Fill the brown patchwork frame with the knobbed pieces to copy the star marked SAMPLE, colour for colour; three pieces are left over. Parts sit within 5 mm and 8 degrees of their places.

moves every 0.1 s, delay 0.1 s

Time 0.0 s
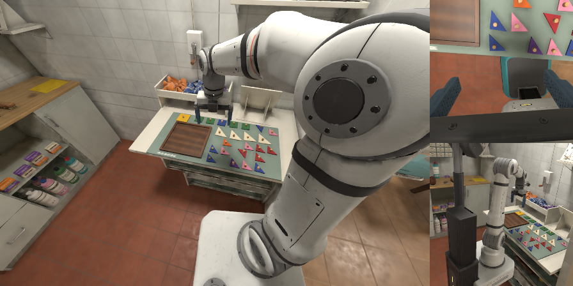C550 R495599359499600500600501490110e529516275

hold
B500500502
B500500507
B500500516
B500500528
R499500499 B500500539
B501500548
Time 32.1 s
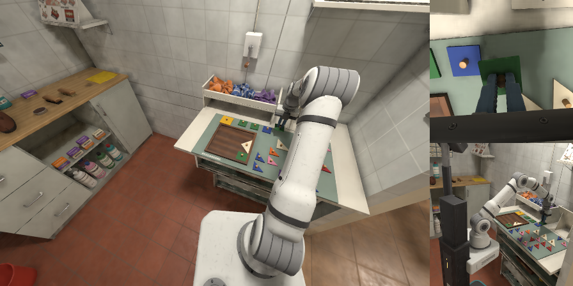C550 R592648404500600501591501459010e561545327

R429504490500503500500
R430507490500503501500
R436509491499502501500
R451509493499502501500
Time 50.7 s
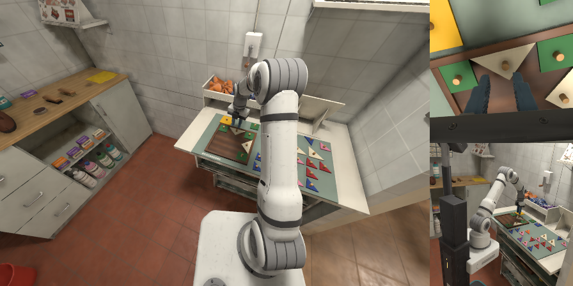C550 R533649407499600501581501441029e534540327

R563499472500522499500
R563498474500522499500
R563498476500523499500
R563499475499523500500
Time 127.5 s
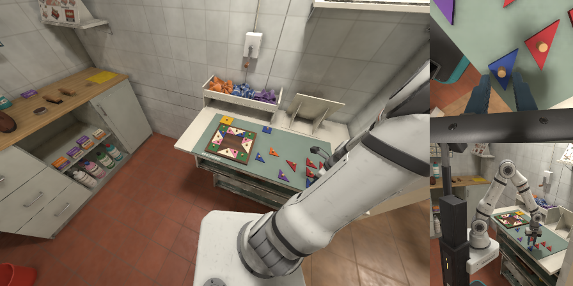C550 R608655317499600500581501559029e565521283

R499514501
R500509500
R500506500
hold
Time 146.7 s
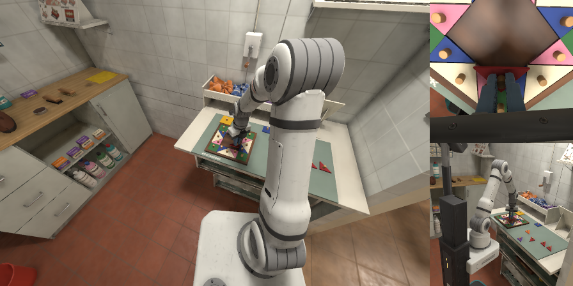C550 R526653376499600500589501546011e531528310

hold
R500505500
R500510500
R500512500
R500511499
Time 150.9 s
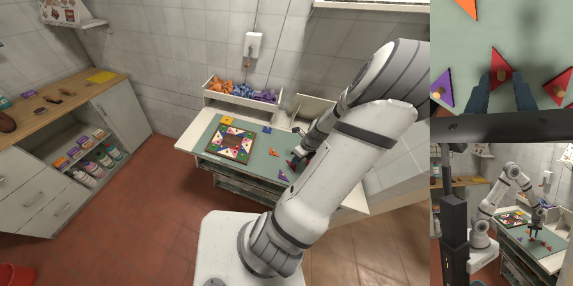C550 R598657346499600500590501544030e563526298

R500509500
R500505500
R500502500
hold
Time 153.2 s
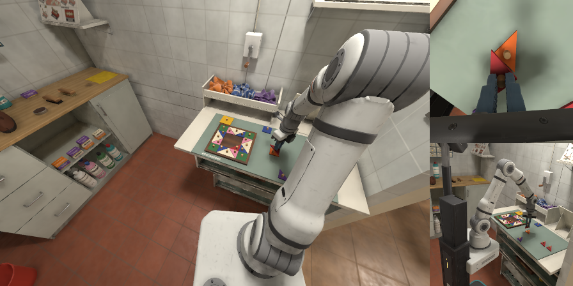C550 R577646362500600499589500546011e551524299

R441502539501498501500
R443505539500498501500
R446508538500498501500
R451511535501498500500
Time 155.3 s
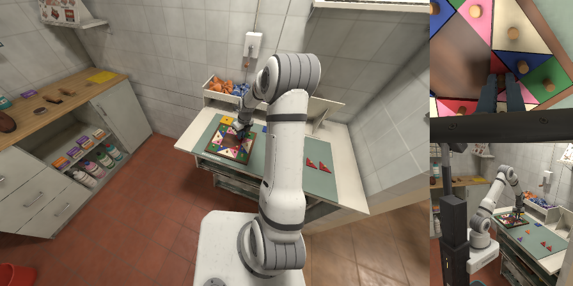C550 R535659393499600500586501551011e535538324

hold
R500500500500500500514
R500500500500500500512
hold
hold
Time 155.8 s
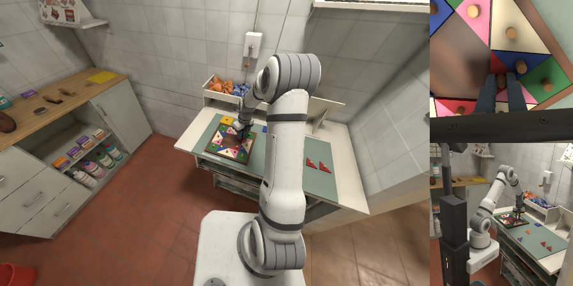C550 R535659393499600500586501551018e535538324

hold
hold
R500493500
R500480500
R504474498
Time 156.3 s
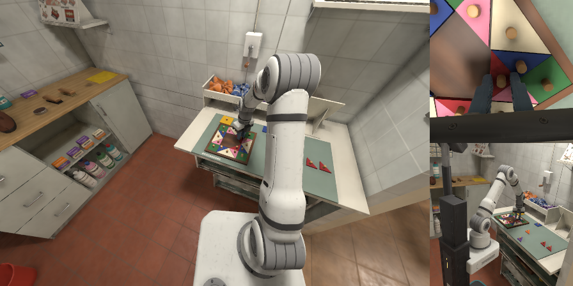C550 R535658393499600500586501551023e535537324

R511477495
R522485489500499500507
R535493482
R548498476500499500500
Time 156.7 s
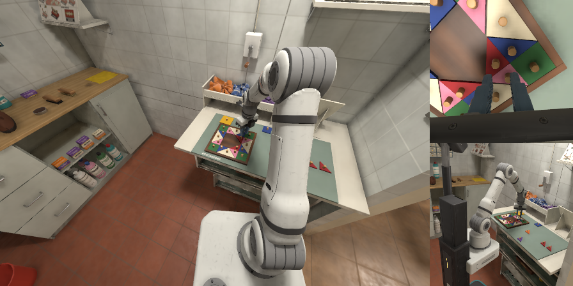C550 R540649391499600500586501552023e537533318

R557500472500498500500
R561500470
R561500469500498499500
R561500470
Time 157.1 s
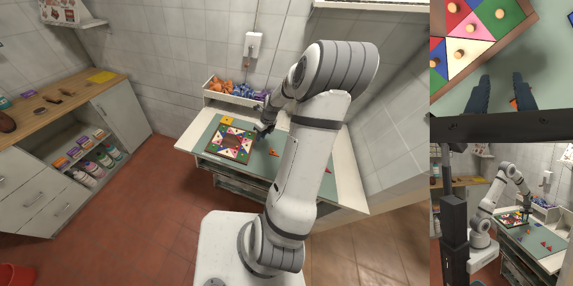C550 R562649379499600500584501554030e547529311

R561500470499498499500
R563500470500498500500
R564502468500498500500
R564505468500498499500
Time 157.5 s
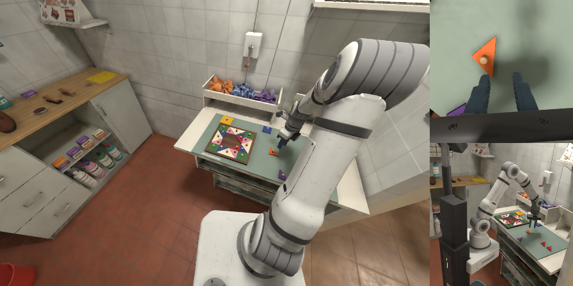C550 R588649366499600500583501556030e558528304

R562507468499498499500
R555508472499498499500
R543508478
R528507486
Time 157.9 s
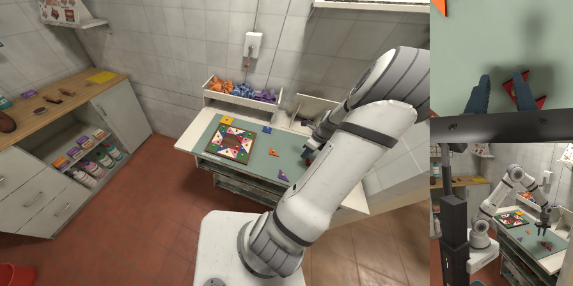C550 R613651352498600500581501558030e570530300

R514505493
R505503497
hold
hold
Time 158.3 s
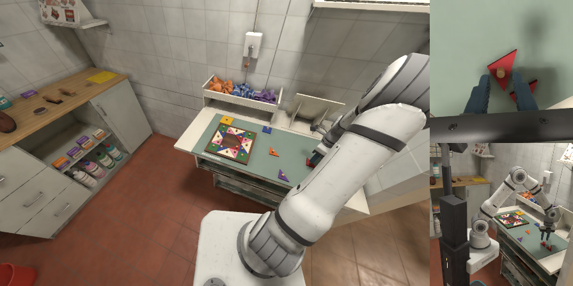C550 R621654348499600500581501559030e574531300

hold
R500507500
R499513500
R499516500
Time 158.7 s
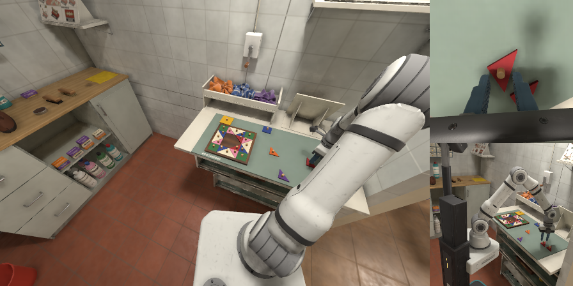C550 R621656348499600500581501558030e575532300

R499514500
R500509500
R500504500
hold
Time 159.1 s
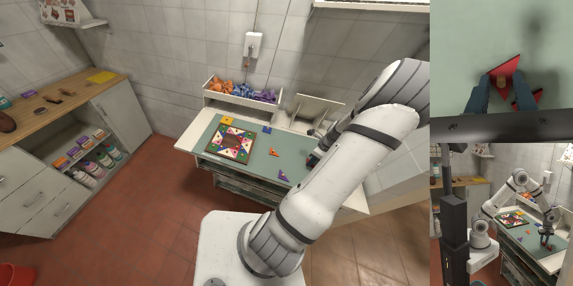C550 R621661348499600500581501558030e577534302

R500501499
R500501500500500500471
R500500500
hold
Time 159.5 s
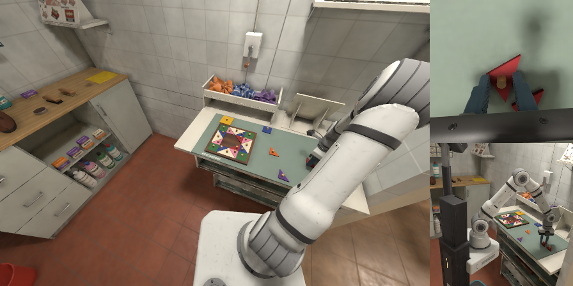C550 R621661348499600500581501558026e577534303

hold
hold
hold
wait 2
R501481500
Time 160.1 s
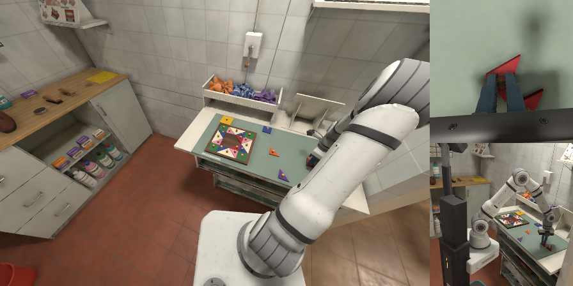C550 R621661348499600500581501558011e577534303

R500464500
R493462502500502500500
R484473507500506500500
R469486515500513500500
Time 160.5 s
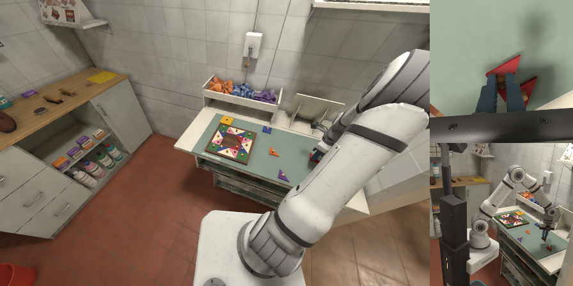C550 R619648349500600500582500557011e572530298

R454494521500519500500
R443498528500523500500
R437500531500526501500
R433501533500528501500
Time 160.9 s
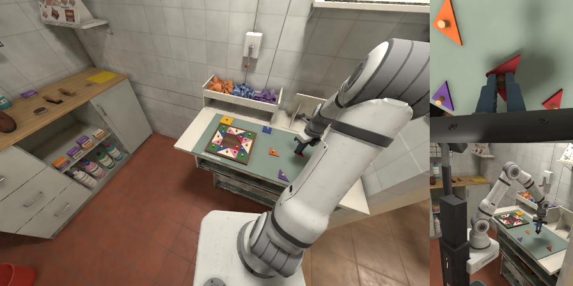C550 R599646359500600500595500531011e562526299

R432501533501528501500
R432503533501528501500
R432503533500529501500
R432502533500529501500
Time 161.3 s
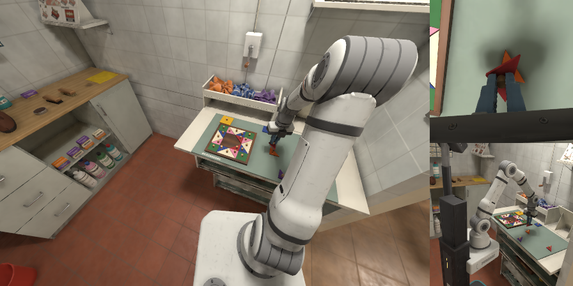C550 R571647374500600500599500489011e551527305

R432500533501528501500
R433501533501528501500
R433503533500528501500
R435507531500526501500
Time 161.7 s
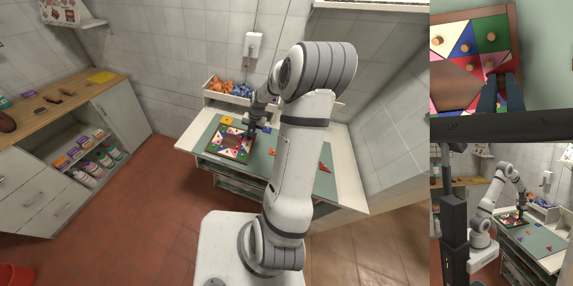C550 R543647388500600500586500450011e540530314

R440509527500524500500
R454510521501519500500
R469511516501513501500
R485509508501507501500
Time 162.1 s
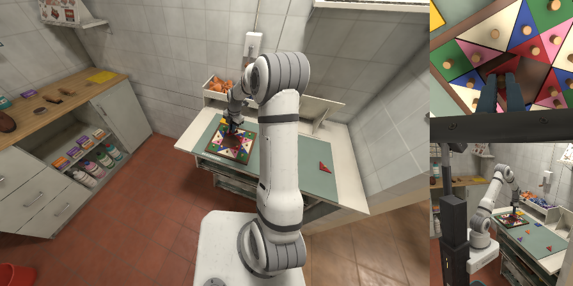C550 R521651399501600500567500425011e529537323

R494506503
hold
hold
hold
R500506499
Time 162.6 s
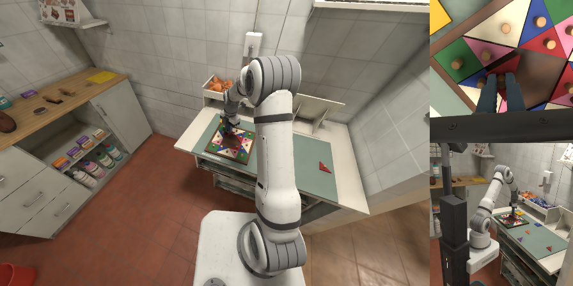C550 R518653400500600501564501423011e527539325

R500511499
R500513499
R500511500
R500508501
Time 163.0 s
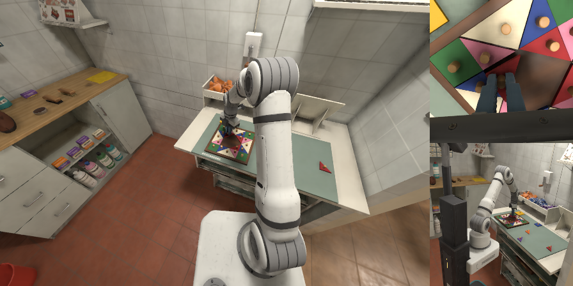C550 R518657400500600501564501423011e527540327

R500505502
R499503503
R499501504
R499500503
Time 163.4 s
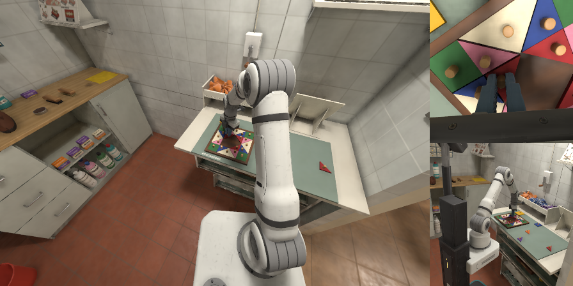C550 R518659401500600501564501423011e526542329

R499501501500501500500
hold
hold
R500500500500500500515
